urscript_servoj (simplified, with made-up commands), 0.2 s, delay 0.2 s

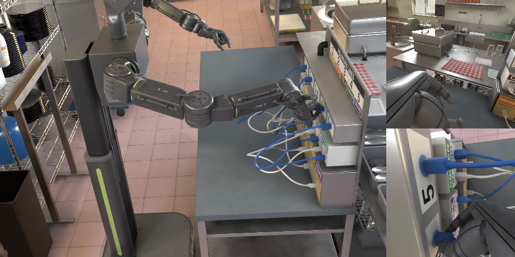R joints 80 32 -76 54 94 -52 151, 754 -184 313, 73 66 -20, -11 -18 -98, 5, tips 13 27 105, 14 53 106, 5 38 52, -9 36 47, -18 35 42. L joints 32 111 -52 134 31 -24 133, 446 364 332, 45 -54 -71, -76 -65 1, 15, tips 13 -20 104, 13 -59 105, 5 -36 63, -8 -34 55, -18 -33 50. Torso joints 817. Base. Camera 428 -1563 1178, -7 83 -55, 100 3 -9
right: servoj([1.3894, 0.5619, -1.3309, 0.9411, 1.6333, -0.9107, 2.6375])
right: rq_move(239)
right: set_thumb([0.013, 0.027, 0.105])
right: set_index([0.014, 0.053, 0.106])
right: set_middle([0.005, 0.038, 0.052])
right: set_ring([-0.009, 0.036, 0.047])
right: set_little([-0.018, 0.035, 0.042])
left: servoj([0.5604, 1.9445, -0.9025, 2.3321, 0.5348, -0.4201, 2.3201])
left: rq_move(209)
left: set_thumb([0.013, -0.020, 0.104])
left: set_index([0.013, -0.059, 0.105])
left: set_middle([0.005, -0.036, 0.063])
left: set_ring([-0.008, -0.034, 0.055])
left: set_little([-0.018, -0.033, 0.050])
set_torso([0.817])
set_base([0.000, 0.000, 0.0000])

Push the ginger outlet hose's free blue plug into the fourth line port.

right: servoj([1.3866, 0.5613, -1.3301, 0.9388, 1.6351, -0.9112, 2.6350])
right: rq_move(217)
right: set_thumb([0.013, 0.022, 0.104])
right: set_index([0.013, 0.058, 0.105])
right: set_ring([-0.009, 0.036, 0.046])
right: set_little([-0.018, 0.035, 0.043])
left: servoj([0.5577, 1.9420, -0.8996, 2.3301, 0.5369, -0.4211, 2.3179])
left: rq_move(210)
left: set_little([-0.018, -0.033, 0.049])
set_base([0.000, 0.000, 0.0001])
